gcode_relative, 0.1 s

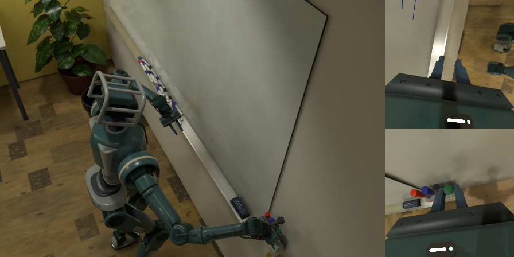R 485 -674 1033, 69 0 -72, 0 -100 -1, 23. L 399 141 915, 34 -42 -84, -93 0 -37, 27. Base. Camera -232 -1250 2519, 32 62 -72, 90 -44 2

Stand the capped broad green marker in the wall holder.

T1 G91 G1 X3.0 Y-0.2 Z-0.6 A-0.1 B1.4 C0.0 S0.0
